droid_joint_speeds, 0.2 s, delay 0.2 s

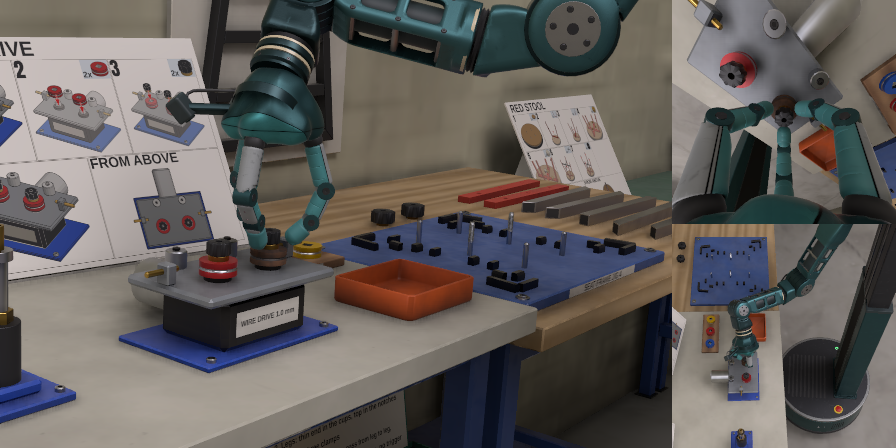R joints -36 22 79 38 -89 109, 395 315 107, 0 -1 -100, 36 -93 0, 31, tips 0 -23 152, 21 12 152, -21 12 152. Torso joints 842. Camera -408 1066 356, 67 -71 -21, -72 -70 6

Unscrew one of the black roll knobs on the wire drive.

[-0.31, -0.22, 0.33, -1.28, 0.63, 2.14, 0.84, 0.000, 0.010, -0.004, -0.009, -0.004, -0.004, 0.005, -0.002, -0.002, 0.000]
